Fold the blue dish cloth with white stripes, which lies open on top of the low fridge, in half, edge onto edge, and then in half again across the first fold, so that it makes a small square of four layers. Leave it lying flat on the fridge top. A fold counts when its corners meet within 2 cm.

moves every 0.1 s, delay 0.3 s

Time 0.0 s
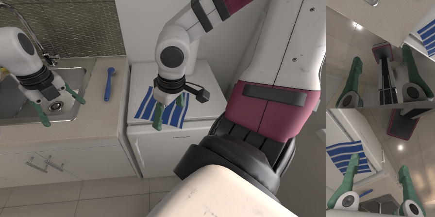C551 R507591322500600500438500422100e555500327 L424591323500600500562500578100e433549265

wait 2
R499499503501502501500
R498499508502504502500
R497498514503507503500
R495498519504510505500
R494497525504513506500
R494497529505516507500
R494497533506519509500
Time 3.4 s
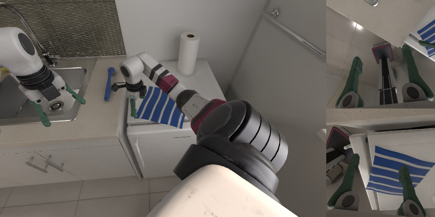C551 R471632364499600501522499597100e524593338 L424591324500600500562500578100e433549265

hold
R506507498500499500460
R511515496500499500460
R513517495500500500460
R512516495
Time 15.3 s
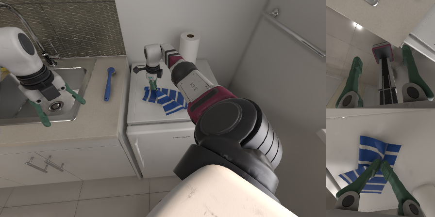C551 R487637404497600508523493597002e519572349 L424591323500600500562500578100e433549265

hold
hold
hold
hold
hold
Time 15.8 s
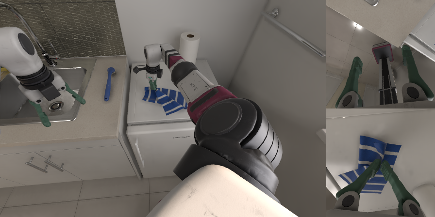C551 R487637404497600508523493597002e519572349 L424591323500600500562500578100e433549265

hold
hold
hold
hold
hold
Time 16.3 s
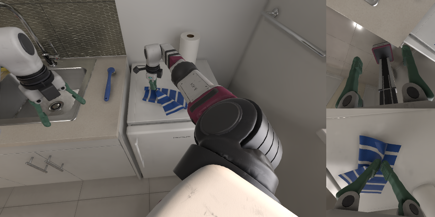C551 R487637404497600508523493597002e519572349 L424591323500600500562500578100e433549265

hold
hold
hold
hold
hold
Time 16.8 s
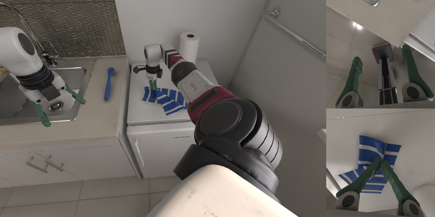C551 R487637404497600508523493597002e519572349 L424591323500600500562500578100e433549265

hold
hold
hold
hold
hold
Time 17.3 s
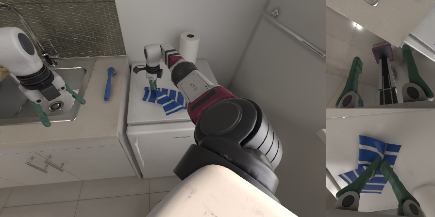C551 R487637404497600508523493597002e519572349 L424591323500600500562500578100e433549265

hold
hold
R500501501
R503509504503500500500
R505517506505500501500
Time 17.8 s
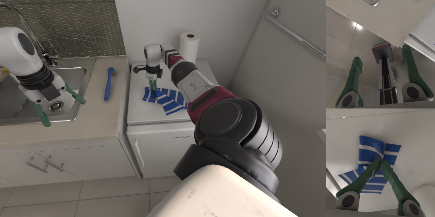C551 R487637404497600508523493597002e519572349 L424591323500600500562500578100e433549265

R504519506506500502500
R502516505505500502530
R500510502503500501500
hold
hold
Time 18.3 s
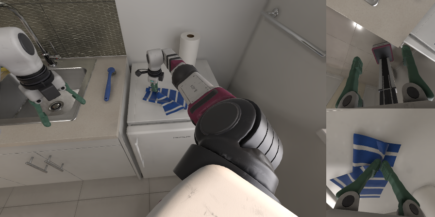C551 R488643406496599513523488597002e520575348 L424591324500600500562500578100e433549265

R500499500
hold
hold
hold
R501500501501500500500
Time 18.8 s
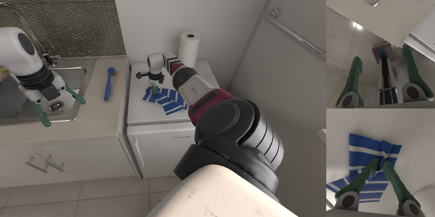C551 R488646406495599516523486596017e520576347 L424591324500600500562500578100e433549265

R503499509505500501500
R505499517508501502500
R506499520510501502500
R506498521511500502500
R506498521511500501500
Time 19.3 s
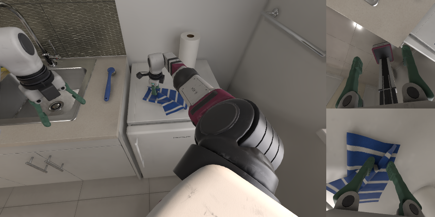C551 R489646408494598519523483596032e521577347 L424591324500600500562500578100e433549265

R506498519511500501500
R503498512507500501500
hold
hold
hold
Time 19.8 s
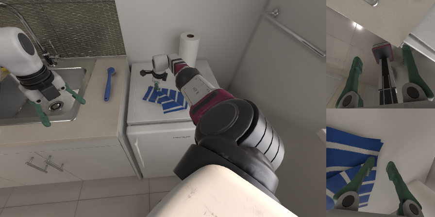C551 R492645419491592538525465590032e523577347 L424591323500600500562500578100e433549265

R501489495497506499500
R502478489493513499500
R503477483491515499500
R504481478490515499500
R505485475490515499500
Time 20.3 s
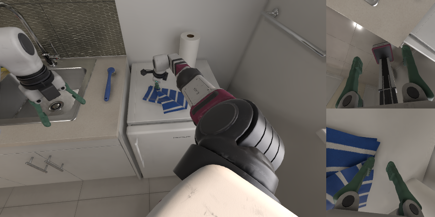C551 R492643420492592538528465589032e524577347 L424591323500600500562500578100e433549265

R505488473490515498500
R506491472490515498500
R506493471490515499500
R506494471490515499500
R506495471490515498500
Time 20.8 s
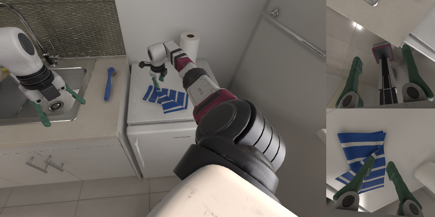C551 R494633408503597523552479583032e529577348 L424591323500600500562500578100e433549265

R505496470490515498500
R506498470490515499500
R506498470490515499500
R506499470490515498500
R506501470490515498500
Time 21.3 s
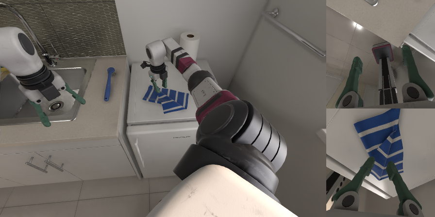C551 R498630394510599506571489569032e533579347 L424591323500600500562500578100e433549265

R506503471490515499500
R506507473490515500500
R505509476491514500500
R503506485494509500500
hold
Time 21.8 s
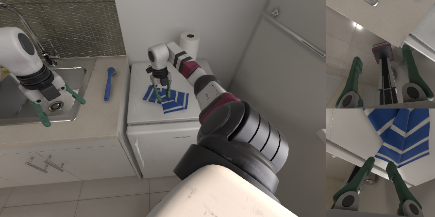C551 R502630377511598484589497545032e539582345 L424591323500600500562500578100e433549265

hold
R499500500
R500502499
R501512498500502500500
R502522498500504499500
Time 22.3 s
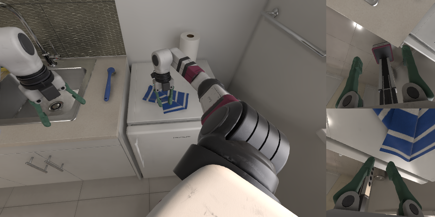C551 R503633370508596475594501533032e542584343 L424591323500600500562500578100e433549265

R501526499500504499500
R500526499500502500500
R500521499
R500515500500500500493
R502509501
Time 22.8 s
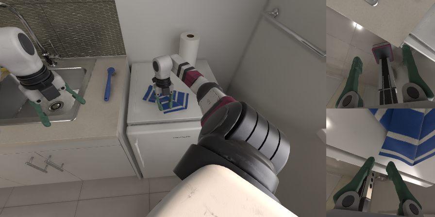C551 R504641370508596474596500529032e541588342 L424591324500600500562500578100e433549265

R504505501501500500485
R505504501
R505504501500500500483
R505503501
R504503501500500501495
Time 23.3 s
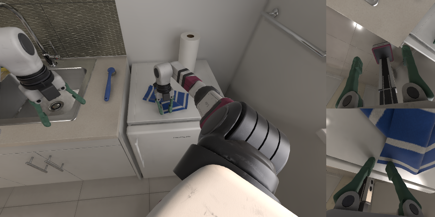C550 R504648370508596474596500528026e540590341 L424591324500600500562500578100e433549265

R505503501
R504503501
R503503501
hold
R502503500
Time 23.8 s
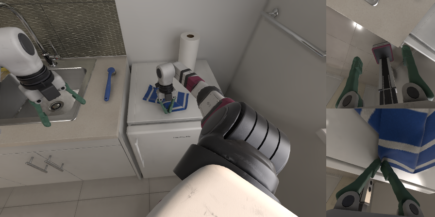C550 R507649371508596474596500528003e542590340 L424591324500600500562500578100e433549265

hold
R502501500499500499500
R502494501499499499500
R502484503500497500500
R505476509500491500500
R508474513500486500500
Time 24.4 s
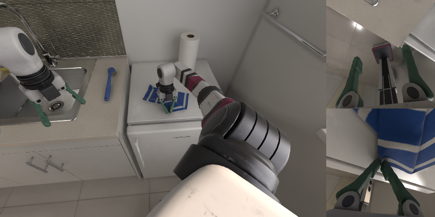C550 R508648371508596474596500529003e542589340 L424591324500600500562500578100e433549265

R510478515500484500500
R511484515500483500500
R511488515499483500500
R512490516500483500500
R513493515500483500500
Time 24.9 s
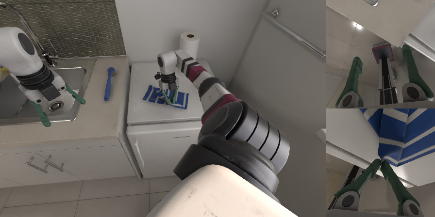C550 R511637377513596476587500549003e542583344 L424591324500600500562500578100e433549265

R514495514500484499500
R515498514501484499500
R515501514501483500500
R516502514500483500500
R516502514500483500500
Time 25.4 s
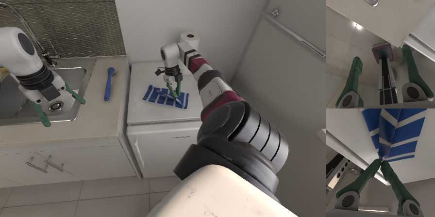C551 R518633386521596481567500574002e541578347 L424591323500600500562500578100e433549265

R518504514501484500500
R519506513501484500500
R520507512500483500500
R519506512500484500500
R511503508501491500500
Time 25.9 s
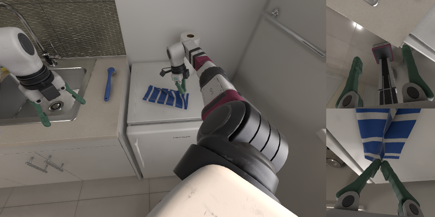C551 R528634394525596489540500592002e542575347 L424591323500600500562500578100e433549265

R503501503501497500500
hold
hold
hold
hold
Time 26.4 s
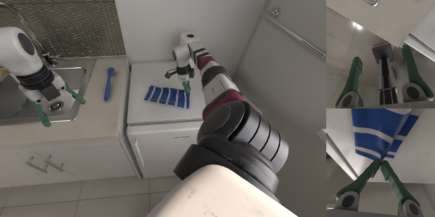C551 R534637398526596494523500597002e544575347 L424591323500600500562500578100e433549265

hold
hold
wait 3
R501499500
R507500504
R512500507
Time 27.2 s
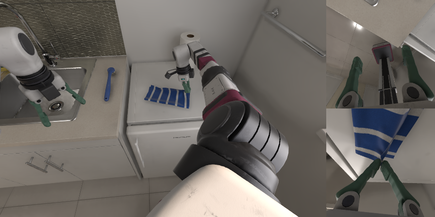C551 R534637398527596494523500597002e544575347 L424591324500600500562500578100e433549265

R509500505
hold
hold
R500499500
hold
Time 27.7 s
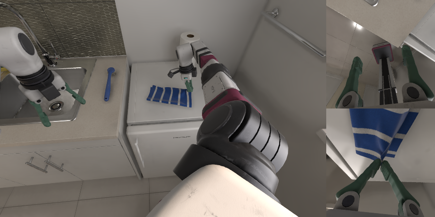C551 R537637400526596494523500597002e543573348 L424591323500600500562500578100e433549265

hold
hold
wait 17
R497494499500494500500
R494488497500490500500
R496487499500493500500
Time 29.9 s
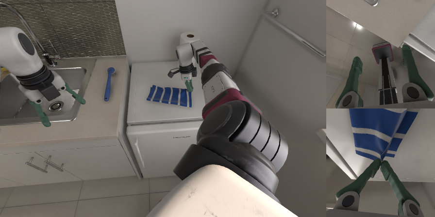C551 R537637400527596494523500597002e543573348 L424591323500600500562500578100e433549265

R498489502
R499494502
R499498501
hold
hold
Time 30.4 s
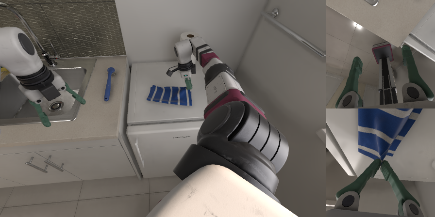C550 R535632400527596497513500599002e546572348 L424591324500600500562500578100e433549265

hold
R505510506
R510521513
R510524512503499500500
R509522510506498500500
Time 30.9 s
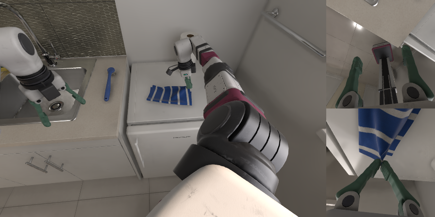C551 R535632401527596497513500599002e545572348 L424591324500600500562500578100e433549265

R508521508507498500500
R506518505506498500530
R503510502504499500500
R500503501
hold
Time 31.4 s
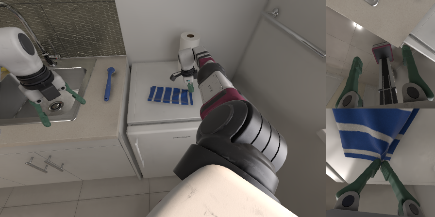C551 R540644406527596504511493599002e540573349 L424591323500600500562500578100e433549265

hold
hold
hold
hold
R500500501
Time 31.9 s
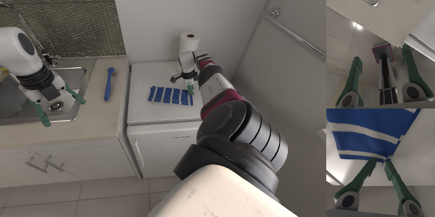C551 R541646407526596506510491599027e541574348 L424591323500600500562500578100e433549265

R501500508504499500500
R502499515508497500500
R503499517509497500500
R502499516509498501500
R501499510
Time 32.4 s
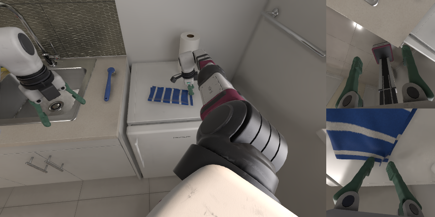C551 R541646409526596511509487599032e540574348 L424591323500600500562500578100e433549265

R501499504502499500500
hold
hold
R501499506504499500500
R501497512507499500505
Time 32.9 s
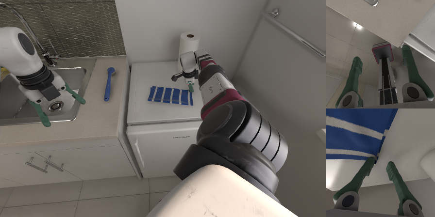C551 R542646415525595521506477597032e541574348 L424591323500600500562500578100e433549265

R497489509505506502500
R492481503502514504500
R486480499500516504500
R482483497500516504500
R479487496500517505500
